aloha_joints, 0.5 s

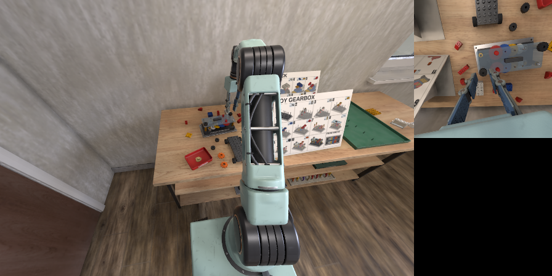R joints 7 45 -7 63 5 73 -27, 642 -110 122, 0 0 -100, -24 97 0, 33. Torso joints 230. Base. Head -8 48. Camera -2 124 604, 66 -9 -74, -14 -99 0
[0.117, 0.788, -0.116, 1.091, 0.087, 1.270, -0.471, 0.24, 0.230, 0.000, 0.000, 0.000, -0.138, 0.836]

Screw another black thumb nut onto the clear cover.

[0.142, 0.717, -0.040, 1.207, 0.029, 1.221, -0.785, 0.24, 0.230, 0.000, 0.000, 0.000, -0.136, 0.834]
